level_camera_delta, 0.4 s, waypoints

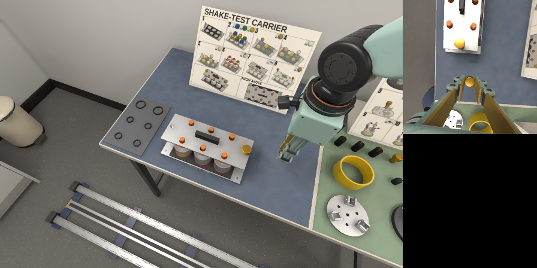R 252 571 283, 0 100 0, 45 0 89, 28. Base. Camera 680, 0 86 52, 100 0 0

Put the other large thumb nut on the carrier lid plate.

R480456506500474500472
